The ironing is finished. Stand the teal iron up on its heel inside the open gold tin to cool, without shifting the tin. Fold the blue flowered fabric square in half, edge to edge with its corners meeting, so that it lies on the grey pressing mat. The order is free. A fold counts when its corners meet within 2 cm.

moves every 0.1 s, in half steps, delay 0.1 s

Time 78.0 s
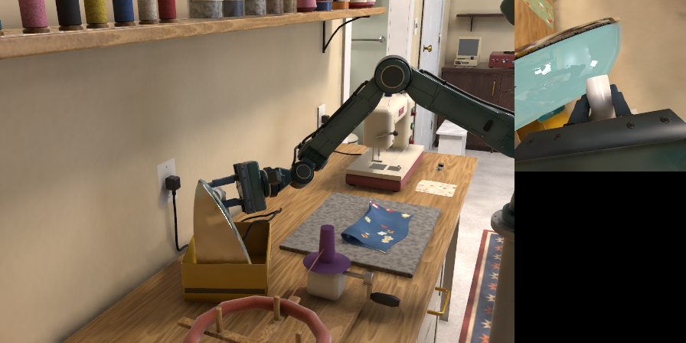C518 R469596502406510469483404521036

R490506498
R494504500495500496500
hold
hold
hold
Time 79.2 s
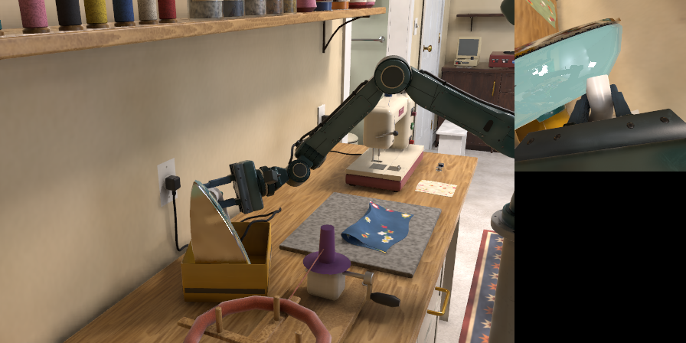C518 R468597502406512468481404520036

hold
hold
hold
hold
R499500502501504498505
R499502502501510498510
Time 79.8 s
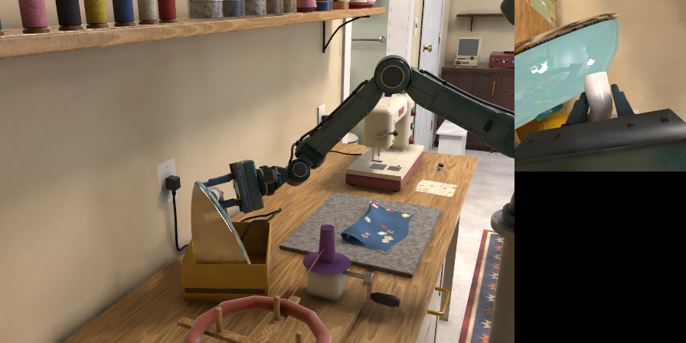C518 R468597503406512468481404520040

R499502502503512497500
R500502500503512497500
hold
R500502500
hold
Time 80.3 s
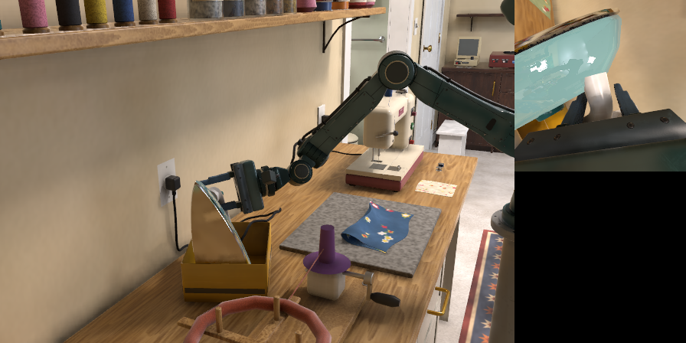C518 R468597503404514476481404520050

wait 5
R500502500
hold
hold
hold
R512498502
R526496505
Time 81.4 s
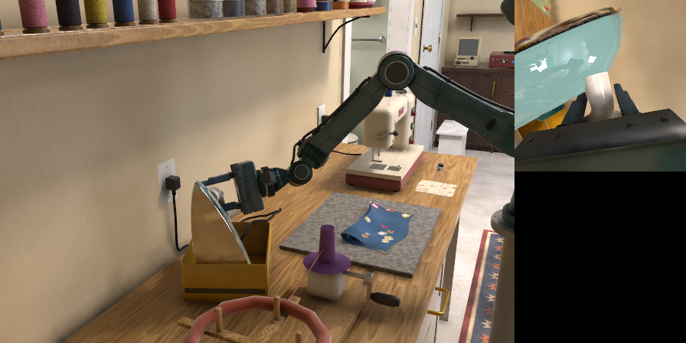C518 R468597503404514476481404520050

R539494510
R545492510
R548490513
R550486514
R553472513
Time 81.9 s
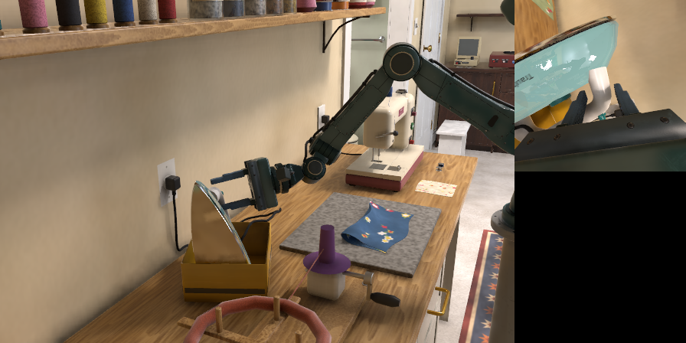C518 R477596505404515476481404520050

R555456513
R553446513
R553444513
R547448511
R539456510
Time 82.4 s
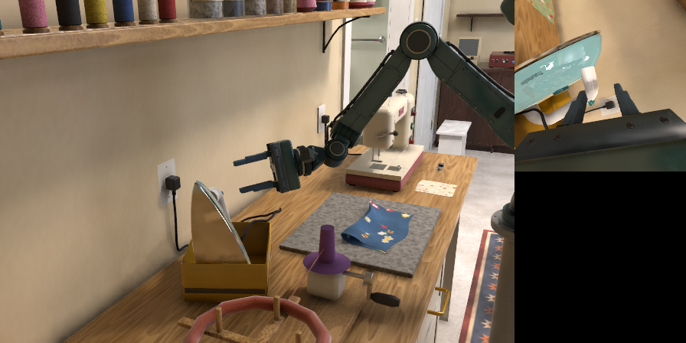C518 R489586509404514476481404520050

R529466508
R521476506
R512488502
hold
hold
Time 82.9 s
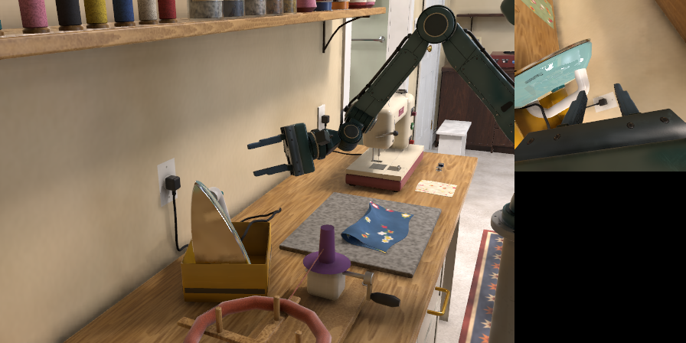C518 R496578510404514476481404520050

hold
hold
hold
hold
hold
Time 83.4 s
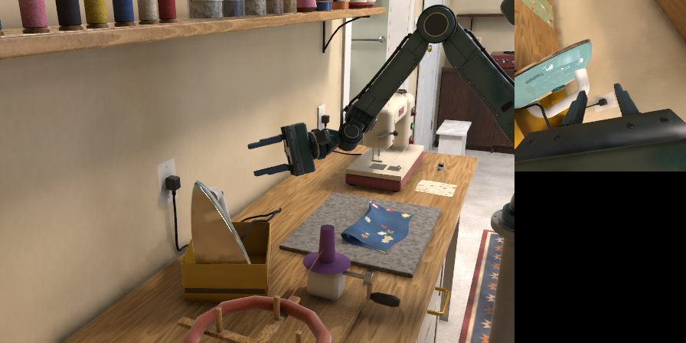C518 R496578510404514476481404520050

hold
hold
hold
hold
hold
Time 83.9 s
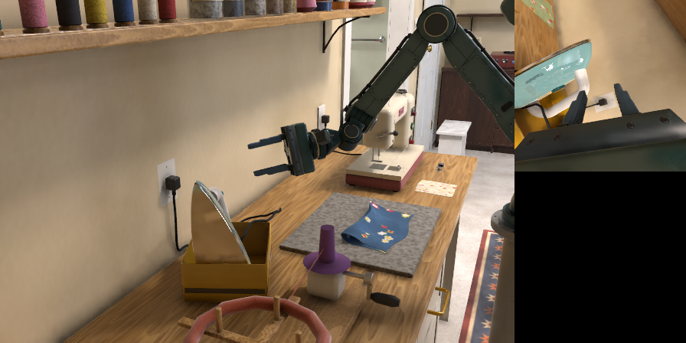C518 R496578510404514476481404520050

done
